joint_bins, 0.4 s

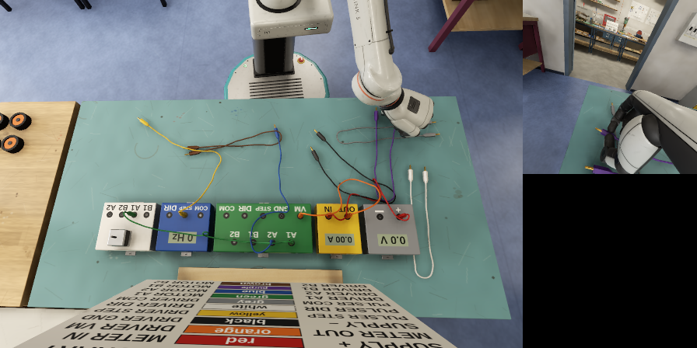R joints -16 36 95 -111 -58 114, 576 323 19, -27 11 -96, 38 93 0, 0, tips 24 54 154, 26 79 156, 10 63 94, -14 59 84, -30 58 76. Torso joints 495. Base. Camera 983 -98 774, -32 -2 -95, 7 100 -5

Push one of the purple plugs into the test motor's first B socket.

128 127 128 128 127 129 0 128 128 128 128 127 128 128 128 128 128 128 129 128 128 128 128 128 128 128
